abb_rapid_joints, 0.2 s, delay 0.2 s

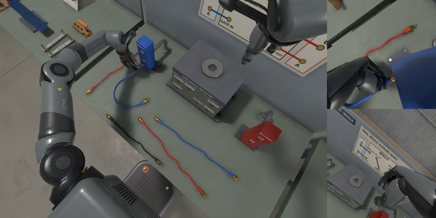R joints 125 45 -79 61 -86 89 -137, 587 3 555, 0 0 -100, 100 0 0, 30, tips 17 24 124, 26 70 125, 6 70 125, -13 40 67. L joints 66 74 -99 48 -51 64 -112, 592 474 65, 8 -70 -71, -1 -71 71, 1, tips 16 -38 124, 24 -57 125, 6 -54 126, -14 -43 56. Torso joints 715. Base. Camera 250 6 871, 27 21 -94, 62 -78 0
T_ROB_R: MoveAbsJ [124.8,45.1,-79.0,60.7,-85.8,89.4,-136.7], vmax, fine, tool0;
T_ROB_R: g_MoveTo 29.9;
T_ROB_R: Set_thumb [16.6,23.7,123.7];
T_ROB_R: Set_index [25.6,70.2,124.8];
T_ROB_R: Set_middle [5.6,70.1,124.6];
T_ROB_R: Set_ring [-13.1,40.1,66.8];
T_ROB_L: MoveAbsJ [65.8,74.2,-99.4,47.8,-50.8,63.5,-111.6], vmax, fine, tool0;
T_ROB_L: g_MoveTo 1.2;
T_ROB_L: Set_thumb [16.0,-37.7,124.3];
T_ROB_L: Set_index [24.4,-57.3,125.5];
T_ROB_L: Set_middle [5.6,-53.6,125.7];
T_ROB_L: Set_ring [-13.5,-42.6,56.4];
Set_torso [715.2];
Set_base [0.0,0.0,0.0];

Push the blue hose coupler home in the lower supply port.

T_ROB_R: MoveAbsJ [124.7,45.1,-79.0,60.7,-85.8,89.3,-136.7], vmax, fine, tool0;
T_ROB_R: g_MoveTo 30.2;
T_ROB_R: Set_thumb [16.6,23.4,123.7];
T_ROB_R: Set_index [25.3,70.4,124.8];
T_ROB_R: Set_middle [5.6,70.3,124.7];
T_ROB_R: Set_ring [-13.0,40.0,66.1];
T_ROB_L: MoveAbsJ [65.4,76.6,-98.8,51.6,-51.1,61.3,-110.9], vmax, fine, tool0;
T_ROB_L: g_MoveTo 0.0;
T_ROB_L: Set_thumb [23.0,-78.3,102.4];
T_ROB_L: Set_index [22.4,-35.1,115.4];
T_ROB_L: Set_middle [5.6,-33.0,112.8];
T_ROB_L: Set_ring [-13.4,-42.1,56.9];
Set_base [0.3,0.0,-0.2];
